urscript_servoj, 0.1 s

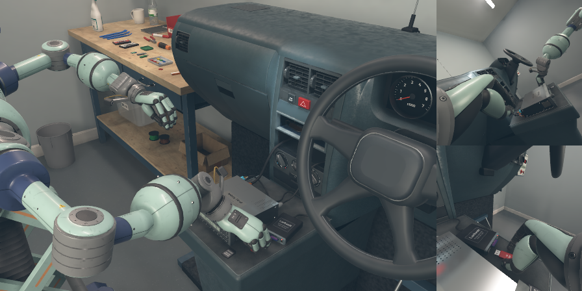R joints 64 85 -79 110 36 -69 123, 515 -550 18, 39 7 -92, 25 -97 3, 11, tips 15 29 124, 15 66 125, 7 43 70, -10 41 62. L joints 97 30 -102 106 -117 6 -150, 521 -116 175, 19 -59 -79, -24 75 -61, 0, tips 14 -45 123, 22 -52 126, 4 -50 125, -12 -51 122. Torso joints 305. Camera 0 -1102 713, 51 71 -49, 80 -60 -2
servoj([1.1248, 1.4871, -1.3864, 1.9173, 0.6320, -1.1994, 2.1501]) # right
rq_move(225) # right
set_thumb([0.015, 0.029, 0.124]) # right
set_index([0.015, 0.066, 0.125]) # right
set_middle([0.007, 0.043, 0.070]) # right
set_ring([-0.010, 0.041, 0.062]) # right
servoj([1.6956, 0.5219, -1.7788, 1.8538, -2.0363, 0.1046, -2.6166]) # left
rq_move(255) # left
set_thumb([0.014, -0.045, 0.123]) # left
set_index([0.022, -0.052, 0.126]) # left
set_middle([0.004, -0.050, 0.125]) # left
set_ring([-0.012, -0.051, 0.122]) # left
set_torso([0.305])

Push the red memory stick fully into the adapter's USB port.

servoj([1.1249, 1.4866, -1.3859, 1.9160, 0.6323, -1.1985, 2.1494]) # right
rq_move(217) # right
set_thumb([0.015, 0.027, 0.124]) # right
set_index([0.015, 0.068, 0.125]) # right
set_middle([0.007, 0.042, 0.073]) # right
set_ring([-0.010, 0.040, 0.065]) # right
servoj([1.6950, 0.5219, -1.7779, 1.8535, -2.0366, 0.1048, -2.6165]) # left
set_thumb([0.015, -0.048, 0.121]) # left
set_index([0.020, -0.046, 0.124]) # left
set_middle([0.004, -0.048, 0.124]) # left
